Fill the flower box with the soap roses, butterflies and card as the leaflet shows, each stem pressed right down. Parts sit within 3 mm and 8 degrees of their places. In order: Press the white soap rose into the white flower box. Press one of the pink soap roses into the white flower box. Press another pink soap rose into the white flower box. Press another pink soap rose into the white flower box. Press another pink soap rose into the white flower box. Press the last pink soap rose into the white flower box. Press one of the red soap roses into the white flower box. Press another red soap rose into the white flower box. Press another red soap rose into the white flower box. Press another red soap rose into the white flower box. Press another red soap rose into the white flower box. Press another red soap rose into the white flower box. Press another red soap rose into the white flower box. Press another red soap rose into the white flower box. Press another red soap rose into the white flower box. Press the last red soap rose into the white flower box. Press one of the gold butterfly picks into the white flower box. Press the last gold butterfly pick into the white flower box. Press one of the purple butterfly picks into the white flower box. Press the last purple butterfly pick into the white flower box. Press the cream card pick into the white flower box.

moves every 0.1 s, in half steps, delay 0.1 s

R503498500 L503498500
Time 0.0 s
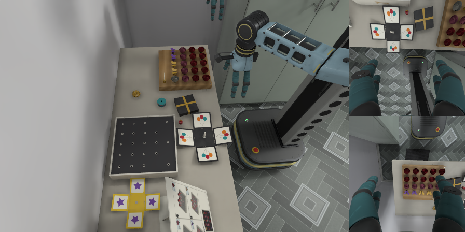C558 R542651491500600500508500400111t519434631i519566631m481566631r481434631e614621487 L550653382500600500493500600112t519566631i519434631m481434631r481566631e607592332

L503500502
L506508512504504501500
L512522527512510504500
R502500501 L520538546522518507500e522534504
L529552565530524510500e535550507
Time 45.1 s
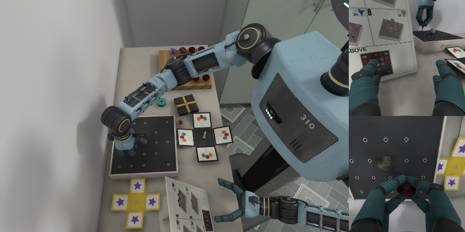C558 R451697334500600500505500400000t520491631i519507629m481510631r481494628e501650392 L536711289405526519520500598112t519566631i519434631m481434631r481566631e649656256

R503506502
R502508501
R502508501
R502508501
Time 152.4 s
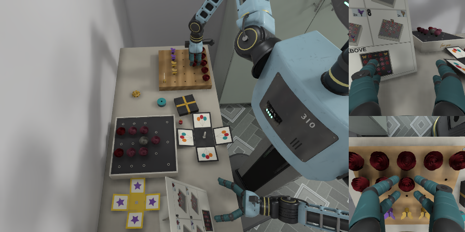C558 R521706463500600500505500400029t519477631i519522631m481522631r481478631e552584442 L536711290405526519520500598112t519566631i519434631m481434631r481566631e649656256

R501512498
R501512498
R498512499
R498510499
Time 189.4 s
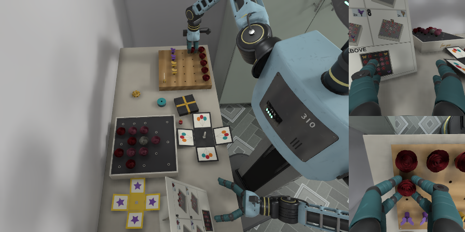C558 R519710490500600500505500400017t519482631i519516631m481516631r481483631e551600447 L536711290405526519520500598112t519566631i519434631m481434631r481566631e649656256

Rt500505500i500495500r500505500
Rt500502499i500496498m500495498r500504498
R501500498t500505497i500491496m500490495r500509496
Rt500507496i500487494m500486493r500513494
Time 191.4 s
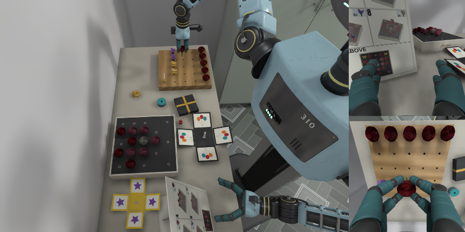C558 R503687462500600501505501400009t519487630i519513630m481512630r481486630e552577439 L536711290405526519520500598112t519566631i519434631m481434631r481566631e649656256

R439500385
R439498388
R441496390e454498490
R441496390
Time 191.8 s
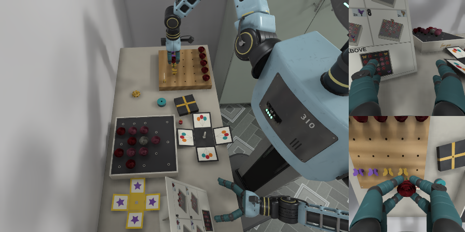C558 R492687443500600500505500400009t519487630i519513630m481512630r481486630e544575437 L536711290405526519520500598112t519566631i519434631m481434631r481566631e649656256

R441500390
R438500390
R437498391
R434496392e448542503
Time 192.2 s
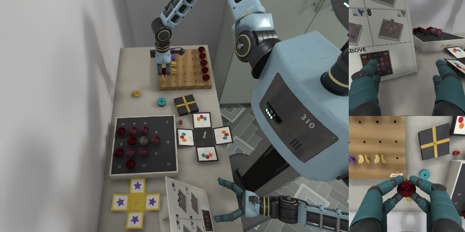C558 R482687424501600500505500400009t519487630i519512630m481512630r481486630e535577436 L536711290405526519520500598112t519566631i519434631m481434631r481566631e649656256

R431498392
R431500392499498502500
R435500390
R444498399
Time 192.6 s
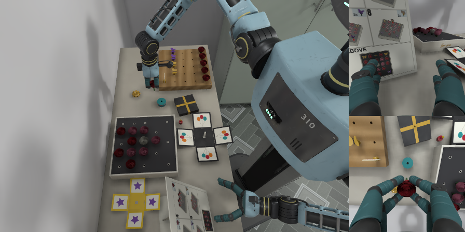C558 R468687402501600500506500400009t519487630i519512630m481512630r481487630e523592437 L536711289405526519520500598112t519566631i519434631m481434631r481566631e649656256

R453498419
R462498438498504503500
R463498436
R457500422
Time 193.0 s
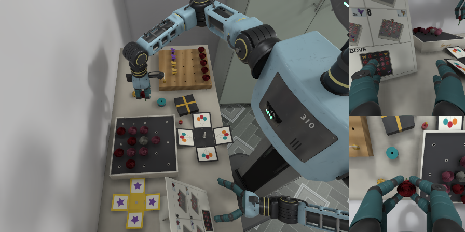C558 R462687392501600499505499400008t520487630i519512630m481512630r481487630e522620438 L536711290405526519520500598112t519566631i519434631m481434631r481566631e649656256

R449502406
R447510404t499505499i501490496m501490496
R452520415
R468534440
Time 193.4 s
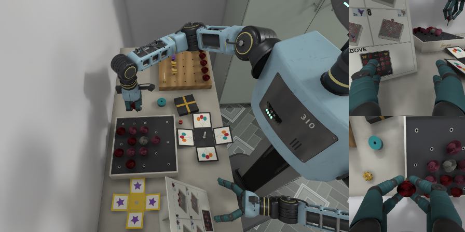C558 R453688377501600499504499400008t519487630i519512630m481512630r481487630e514639426 L536711289405526519520500598112t519566631i519434631m481434631r481566631e649656256

R481540465t499506498m500489496
R494538485500498503500
R498530496
hold
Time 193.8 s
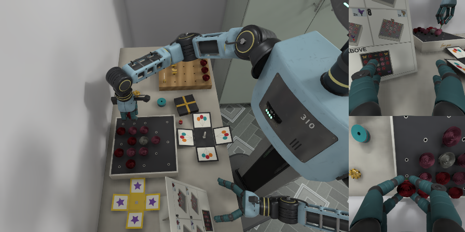C558 R450695371501600500505500400007t519488630i519512630m481512630r481486630e510645417 L536711289405526519520500598112t519566631i519434631m481434631r481566631e649656256

hold
hold
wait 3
R503498502
hold
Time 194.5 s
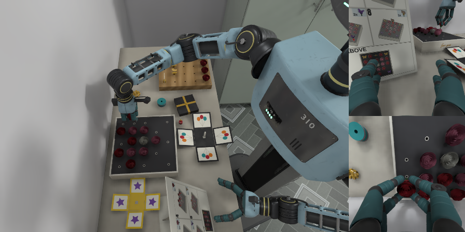C558 R449696371500600500505500400007t519488630i519512630m481512630r481486630e510645417 L536711289405526519520500598112t519566631i519434631m481434631r481566631e649656256

hold
hold
R503500500
R504504498
R505506496
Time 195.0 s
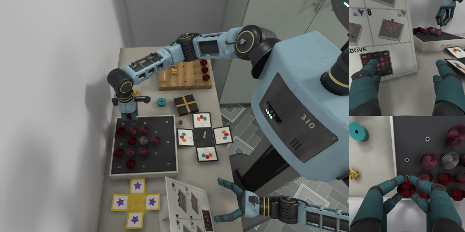C558 R450696371500600500505500400007t519488630i519512630m481512630r481486630e511645418 L536711289405526519520500598112t519566631i519434631m481434631r481566631e649656256

R504508498
R504508498
R503508500
R503506500
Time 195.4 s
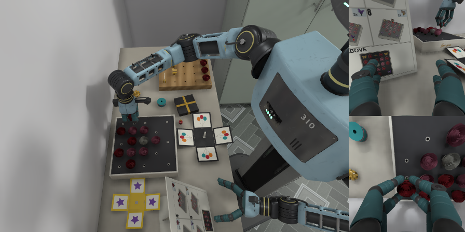C558 R450698371500600499505499400007t519488630i519512630m481512630r481486630e511646417 L536711289405526519520500598112t519566631i519434631m481434631r481566631e649656256

R503506500
R503506500
R503508500
R503508500
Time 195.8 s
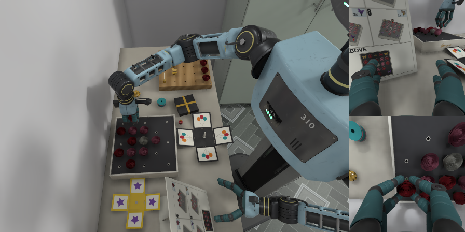C558 R450699371500600500505500400007t519488630i519512630m481512630r481486630e511646417 L536711289405526519520500598112t519566631i519434631m481434631r481566631e649656256

R503510500
R504512501
R504514501
R504512501
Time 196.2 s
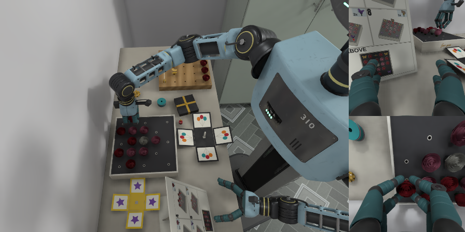C558 R450701371500600499505499400007t519488630i519512630m481512630r481487630e511647417 L536711289405526519520500598112t519566631i519434631m481434631r481566631e649656256

R503512500
R504512498
R504512498
R503512500
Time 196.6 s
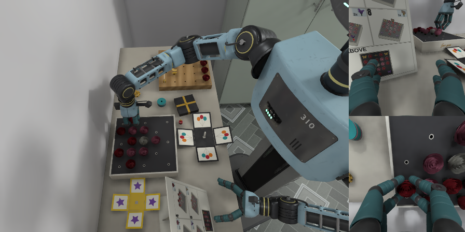C558 R450703371500600499505499400007t519488630i519512630m481512630r481487630e512647417 L536711289405526519520500598112t519566631i519434631m481434631r481566631e649656256

R504512501
R506510499
R506508499
R504510501
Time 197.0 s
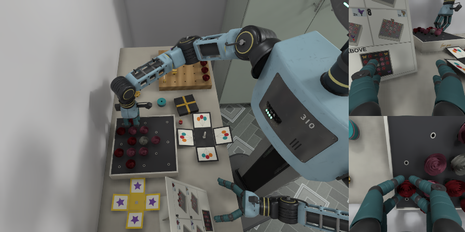C558 R450705371499600499505499400007t519488630i519511630m481512630r481487630e512648417 L536711289405526519520500598112t519566631i519434631m481434631r481566631e649656256

R502498501500500500500
R504498501
hold
hold
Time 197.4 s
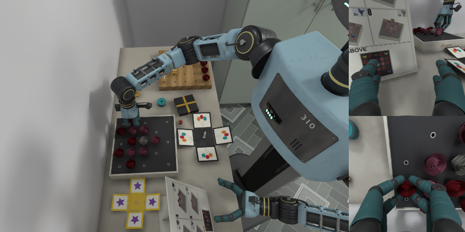C558 R450705370499600500505500400007t519488630i519511630m481512631r481487630e512648417 L536711289405526519520500598112t519566631i519434631m481434631r481566631e649656256

hold
hold
R503498500
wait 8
Rt499504498i500491496m500490495r500510496
Rt499500499i500497498m500496497r500505498
Rt499493501i500505500m500505500r500496500
Rt499490501i500510501m500509501r500492501
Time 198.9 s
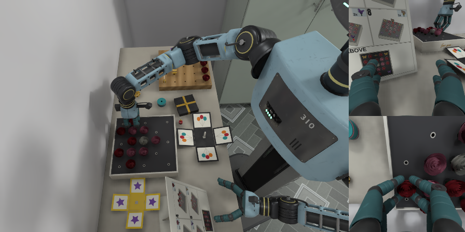C558 R450705370499600499505500400008t519487630i519512630m481513630r481486630e512648416 L536711289405526519520500598112t519566631i519434631m481434631r481566631e649656256

Rt499491501i500510501m500510501r500491501
Ri500508501r500492501
Ri500503500m500503500r500497500
Ri500501500
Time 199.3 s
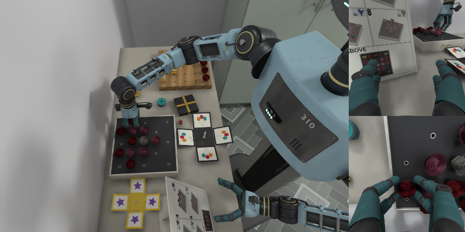C558 R450705371500600500505500400028t518478631i519522631m481522631r481477631e512648416 L536711289405526519520500598112t519566631i519434631m481434631r481566631e649656256

Rr500501500
Rt500501500
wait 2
R501486498
R503472500
R506452502
R515442507
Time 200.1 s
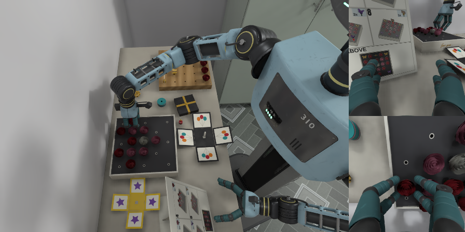C558 R450703370500600499505500400027t518478631i519522631m481522631r481478631e512647417 L536711289405526519520500598112t519566631i519434631m481434631r481566631e649656256

R536444525
R560456546
R580474566
R588488572
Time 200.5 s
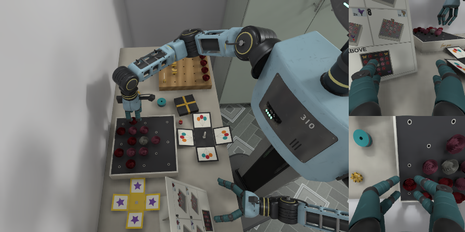C558 R457694376499600499505500400027t518478631i519522631m481522631r481478631e517639428 L536711289405526519520500598112t519566631i519434631m481434631r481566631e649656256

R579496565
R567498554
R557498541501498496500e493306522
R559498538
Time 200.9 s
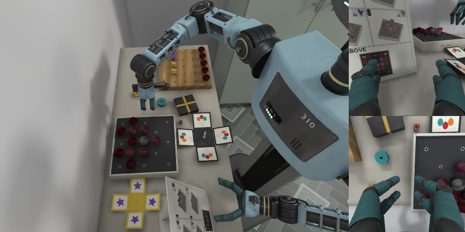C558 R469693387498600500505500400027t518478631i519522631m481522631r481478631e523614439 L536711290405526519520500598112t519566631i519434631m481434631r481566631e649656256

R571494552
R585492570
R597494581
R601498582
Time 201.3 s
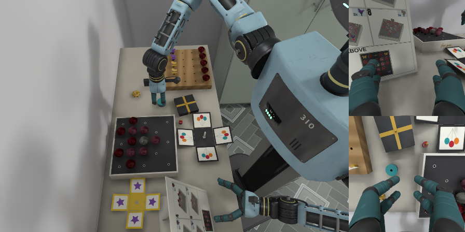C558 R480693394500600500506500400027t518478631i519522631m481522631r481478631e522589436 L536711289405526519520500598112t519566631i519434631m481434631r481566631e649656256

R603498579
R601498575
R598500570
R595504567
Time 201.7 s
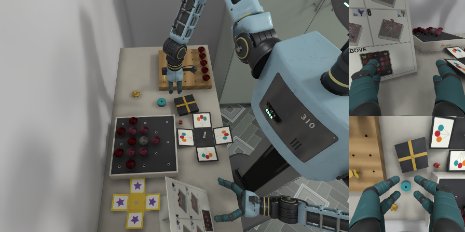C558 R497693408499600499506500400027t518478631i519522631m481522631r481478631e531573432 L536711290405526519520500598112t519566631i519434631m481434631r481566631e649656256

R593504569
R594504572e519470482
R596504576
R596506576
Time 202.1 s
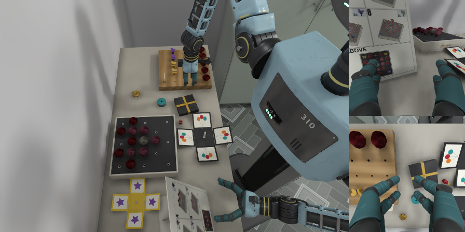C558 R513694421499600499506499400027t518478631i519522631m481522631r481478631e537566429 L536711290405526519520500598112t519566631i519434631m481434631r481566631e649656256

R593512573
R583520563
R566530545e469524511
R545536530e405532493
